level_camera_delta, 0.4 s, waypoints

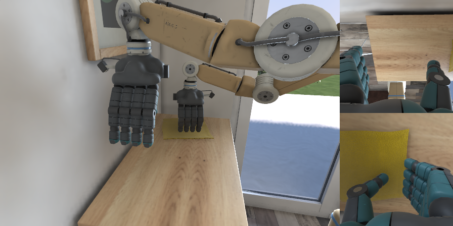R 90 413 865, -1 100 -10, 3 -10 -99, 38, tips 0 -34 180, 43 29 184, 14 29 184, -14 29 184, -43 29 184. L -75 227 506, 0 100 0, 20 0 98, 156, tips 0 97 180, 43 -93 183, 14 -93 183, -14 -93 183, -43 -93 183. Camera 1423, 0 38 93, 100 0 0

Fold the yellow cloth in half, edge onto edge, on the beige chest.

R500533499504500500492t500506499i500497499m500497499r500497499l500497499 L500500500
